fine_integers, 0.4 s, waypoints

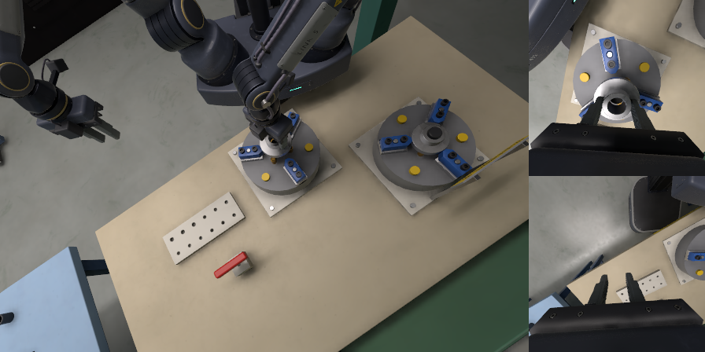R 300 -419 292, 0 1 -100, 1 100 1, 32. L 341 -23 174, -1 0 -100, 76 65 0, 49. Base. Camera 638 22 763, -31 -14 -94, 13 97 -19
30050,-41909,29197,157,31413,121,3152,34149,-2304,17360,-13111,-28478,3,4947,0,0,0

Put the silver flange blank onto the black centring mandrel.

30023,-41939,29195,317,31434,146,3152,34072,-2340,16614,-13110,-28485,3,3935,14,24,-8
